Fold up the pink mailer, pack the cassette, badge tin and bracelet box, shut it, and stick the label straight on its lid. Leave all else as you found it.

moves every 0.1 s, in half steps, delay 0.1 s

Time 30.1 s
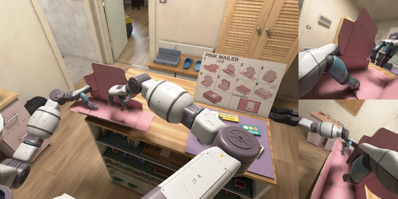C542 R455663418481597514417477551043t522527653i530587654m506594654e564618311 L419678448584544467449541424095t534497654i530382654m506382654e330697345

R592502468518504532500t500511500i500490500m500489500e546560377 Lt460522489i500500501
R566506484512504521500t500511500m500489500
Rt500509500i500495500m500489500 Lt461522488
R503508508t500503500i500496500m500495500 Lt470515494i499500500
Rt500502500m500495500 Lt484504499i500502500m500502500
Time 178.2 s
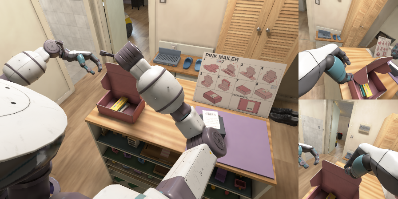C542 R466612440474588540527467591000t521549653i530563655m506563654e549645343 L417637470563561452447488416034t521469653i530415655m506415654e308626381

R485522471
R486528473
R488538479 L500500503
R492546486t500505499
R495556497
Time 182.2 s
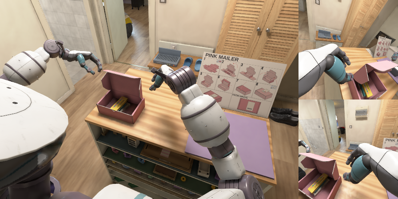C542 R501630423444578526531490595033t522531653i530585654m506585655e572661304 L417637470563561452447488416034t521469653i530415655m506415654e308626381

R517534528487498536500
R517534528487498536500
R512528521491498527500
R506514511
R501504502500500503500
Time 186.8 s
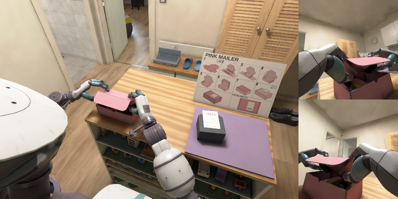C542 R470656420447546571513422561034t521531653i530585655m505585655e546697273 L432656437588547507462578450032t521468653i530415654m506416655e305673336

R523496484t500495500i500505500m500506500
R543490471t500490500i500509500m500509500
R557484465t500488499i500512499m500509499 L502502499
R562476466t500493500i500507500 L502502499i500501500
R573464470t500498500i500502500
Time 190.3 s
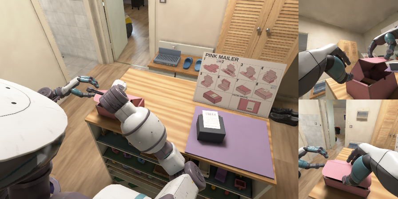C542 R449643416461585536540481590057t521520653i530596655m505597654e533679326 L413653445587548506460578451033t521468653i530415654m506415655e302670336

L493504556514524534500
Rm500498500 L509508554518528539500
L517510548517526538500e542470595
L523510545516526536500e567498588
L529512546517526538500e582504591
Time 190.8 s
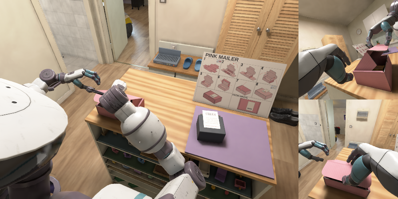C542 R449643416461585536540480590056t521520653i530596655m506597654e533679326 L415657458568573496428565476033t521469653i530415654m506415655e310661361

L531512549518528539500e593500592
L535512551519530544500e610494597
L542512551520532545500e610480597
L560526531516536533500
Rm500498501 L579540509509538518500e581476561
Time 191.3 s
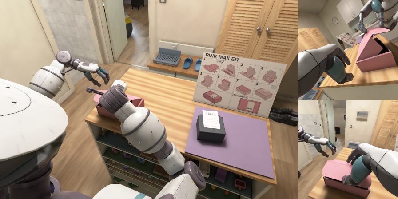C542 R449643416461585536540481590056t521520653i530596655m506596654e533679326 L425663470537593494408538511034t521469653i530415654m506415655e338658386

L592552494506538508500e580486546
L594554484502538503500e585496537
L584548477501532502500
Rm500499499 L565534476500522500500
L545520473500512500500
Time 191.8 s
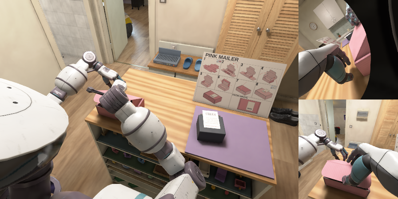C542 R449643416461585536540481590056t521520653i530596655m506595655e533679326 L447676466531594485415534540034t521469653i530415654m506415655e358657394

Rm500500499 L529510472
L522506470
L519504470
L512504480
hold
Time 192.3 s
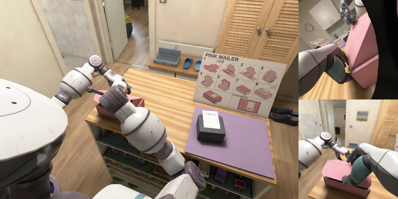C542 R449643416461585536540481590056t521520653i530596655m506596655e533679326 L453678458531594485415534541034t521469653i530415654m506415655e358661392

hold
L500500500
hold
hold
L500498500
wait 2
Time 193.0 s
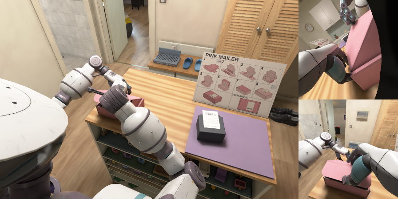C542 R449643416461585536540481590056t521520653i530596655m506596654e533679326 L453677458531594485416534541034t521469653i530415654m506415655e358661392

hold
R502516499512498496500
R502530499523496490500
R504532505523498490500
R507526512518498494500
R508522519
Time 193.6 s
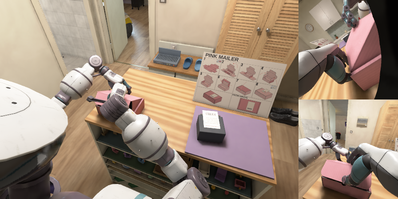C542 R449648417466582546537466587057t522519653i530596655m506596654e537683318 L453677458531594485416534541034t521469653i530415654m506415655e358661392

R510520523498500501500e509498495
R511516524492502503500t500502500e504494505
R509516521e501498502
R503524510506500498500t499504500
R499532498515500493500t499505500
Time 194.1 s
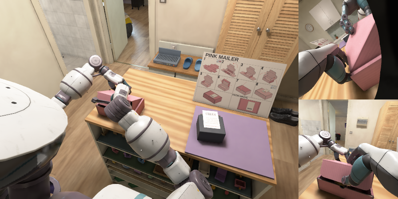C542 R452652422465582546537467587059t522517653i530596655m506597654e539683316 L453677458531594485416534541034t521469653i530415654m506415655e358661392

R495530491508500497500i500498500
R495524491495500504500t500508499i500496499
R498520494479500509500 Li500499501
R498520497467500513500i500498500m499495500e489490524
R497520502461500515500e485486532
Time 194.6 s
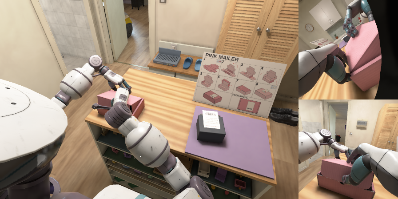C542 R451656420464582544537469588055t522522653i530593654m508603654e538684315 L453677458531594485415534541034t521469653i530415655m506415655e358661392

R499508506462500517500e480486536
R501500502466500514500i500498500m500494499
R500502497471500512500t500501500i500501500m500497499
R497506492481500508500t499495501i500504500m500499500
R495510491485500504500
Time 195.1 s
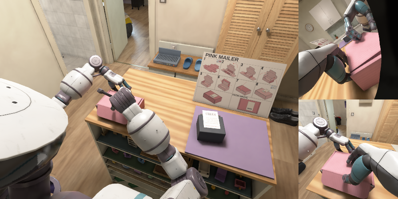C542 R450659419453586519539501592049t522524653i530592654m506596654e533682322 L453677458531594485416534541034t521469653i530414655m506415655e358661392

R494514489488500504500
R494516489488500504500t500499500
R494518489
Rm498495501
R496518498494500502500m497494502
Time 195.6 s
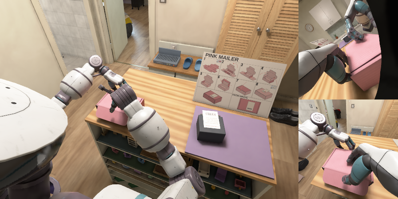C542 R450659416451586513539508592057t521520653i530596654m508600653e532682322 L453677458531594485416534541034t521469653i530414655m506415655e358661392

hold
Rm497495502
Rm497496502
R494508492500500500500t500496500i500504500m497500502 L493492508
R491486482513500494500t500493500i500507500m496505502 L480474520
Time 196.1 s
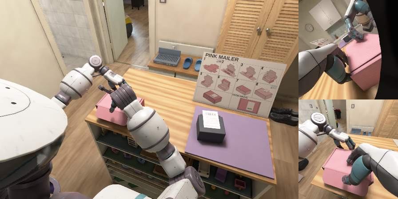C542 R450659416451586513538507592056t521520653i530596654m507596654e532682322 L453677458531594485416534541034t521469653i530414655m506415655e358661392

R487472474524500489500t500490500i500510500m497509501 L467460526499500498500
R486468473530498486500t500490500i500509500m498512500e520496490 L456454525497498492500
R485480474530496486500m499510499e524500481 L448456521493496485500
R481494476530492486500m500506499e523506474 L441454519491496479500
R481502476529490485500m500503499e522510467 L436458512490496477500
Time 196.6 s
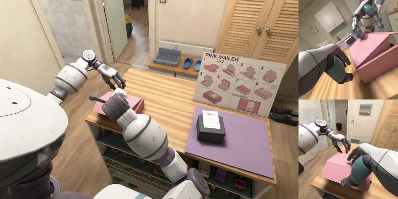C542 R447653411461586534536481591081t521508653i530608654m503611655e537683318 L443666464539591483418542538034t521469653i530414655m506415655e354657393

R481508476530490484500m501501499e523510461 L434464501489496476500
R481510476532490485500m502499499e523512459 L437472481489496476500
R483512475530490484500m502498499 L441486460490498480500
R483512475530488484500m502497499 L449500441492500483500
R483514478532488485500m502496500 L454506432493500485500e442538439
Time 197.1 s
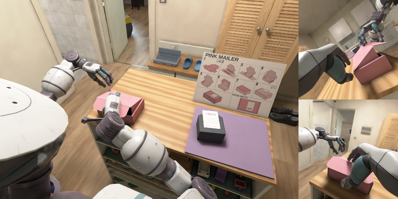C542 R442655405470579554522451584083t521507653i530608654m505612654e543686308 L426658460557579477427561531034t521469653i530414655m506415655e342663384

R484518480532490485500m501496500 L460514430492502486500e445536437
R487522480532490485500 L464516432492502486500
R489530486533490487500m500498500e523514441 L473524440494502489500
R492540493534490491500m500498501e522514434 L484530451
R496546501535488493500e516518429 L494526467
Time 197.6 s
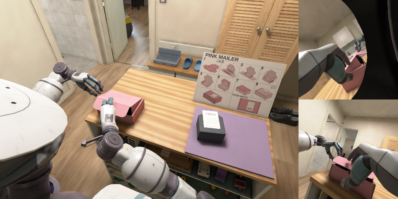C542 R439660402474564572507427567081t521507653i530608654m506609654e548689294 L417661442565571473435570528034t521469653i530414655m506415655e330672368

R498550504534488491500e506522429 L498514484
R500544503527490492500e501518443
R498524501515494496500 L500502500
Rm500501500
hold
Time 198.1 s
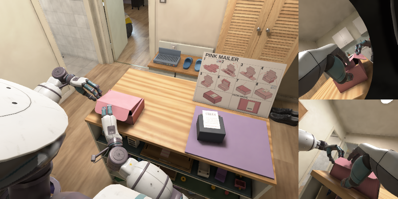C542 R438668402472548583498413550081t521507653i530608654m506607655e548693282 L417664439565571473435571528034t521469653i530414655m506415655e329673366

hold
R503492508 L499508498
R507482515 L495516497
R506478518 L496518498
R506478518 L500518500
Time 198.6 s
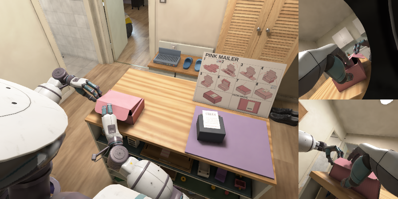C542 R439666404471548583498413550081t521507653i530608654m506608655e549692285 L416666438565571472435571528034t521469653i530414655m506415655e328674365

R508480519m499501500 L500516500
R510482523e511484524 L500514500
R510486523e511484524 L500508500
R511486524 Li500501499
R509480524 Lm500502499
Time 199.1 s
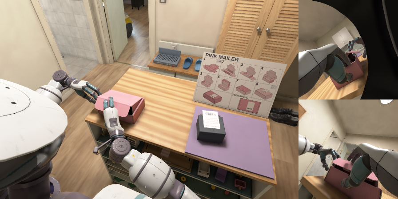C542 R441661410471548583498413550081t521507653i530608654m506609654e551688291 L416669438565571473435571528035t521469653i530415655m506413655e329675365

R506468521
R506464518
R507462515e514476530 Lm500503500
R506460511m500499500e514474530
R503460508e509478528
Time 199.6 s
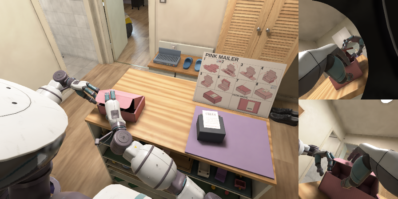C542 R443652414471548583498413550081t521507653i530608654m505609655e554683298 L416669438565571473435571528034t521469653i530416654m506413655e329675365

R502460506e507480528
R502460509e507478528 Lm501504499
R504460512e507478528
R504462512e507478525
R502478506e505488516
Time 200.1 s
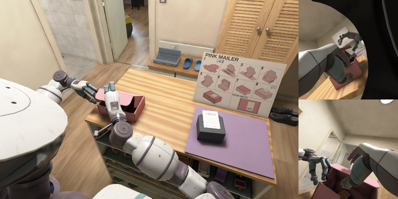C542 R444641417471548583498413550081t521507653i530608654m505608655e556677306 L416669438565571473435571528034t521469653i530416654m506414655e329675365

Lm500504499
hold
Lm500505499
R500500497t500501500i500498500m500498500 L500500503
R494498477498500501500t500505500i500494500m500495500 L492484516500498503500
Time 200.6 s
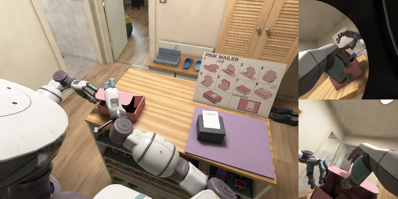C542 R444639417471548583498413550081t521507653i530608654m505608655e556677306 L416669439565571472435571528033t521469653i530416654m506414655e329675365

R489494457496500501500t500508500i500491500m500492500 L487468536501496507500m500505499
R494484469484502505500t500510500i500495500m500490500e504484518 L499466560504490515500m500499500
R503474495469504509500t500504500i500495500m500495500e506460549 L513480579509482524500m500497500
R509470511463504511500t500503500i500496500m500496500e505450565 L521488588509480528500
R508472514462502510500t500503500i500496500 L522490589508478529500
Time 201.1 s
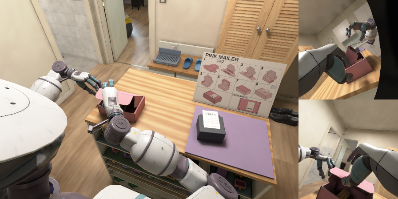C542 R444635412469561573504424565062t521516653i530598654m505598655e557671313 L417663456556581482422558523033t521469653i530416654m506416654e331665376

R507470512462502510500 L523490591509478528500
R507468509462504510500i500498500m500498500 L527490583511482527500
R509486511463508511500t501507499i500495499m500497499e487464548 L552512546509496521500
R509502518466510514500t500500499i501500500m501500500e483478536 L576536509506510513500
R512510521467510513500t500499500i500501500m500501500 L591552492505518509500
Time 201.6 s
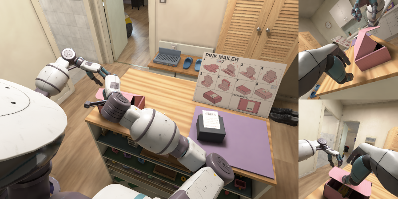C542 R446631415464579550515452586052t522522653i530593654m506595654e554661327 L427666471539592490411540520033t521469653i530416654m506416654e343657389

R512510521467510513500t500498501 L591550489503518508500
R510510523467512513500 L582540484503516508500
R511510524467512513500 L568532477502514506500e540504512
R511510524467512513500 L549520474502508503500
R510514523469510512500e482490522 L533512471
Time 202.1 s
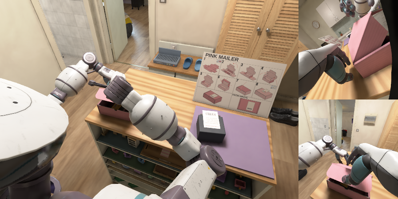C542 R449635420457586528529483594055t522520654i530595654m506596654e548660334 L447676467532594488412534534033t521469653i530416654m506416654e356659393

R508524519479506509500e491498507 L524508469
R507530515490504503500 L522504470
R505522506 L515502480
hold
Lm500499501
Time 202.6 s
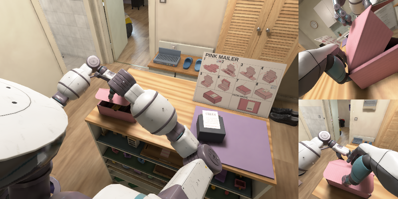C542 R450640423455587521533494594055t522520654i530595654m506596654e546660334 L452677461532594488412534534033t521469653i530416654m506416654e355662390

Li500499501
R500504500503500500500
R499514496515502496500
R498526491524506491500
R500530497524504491500
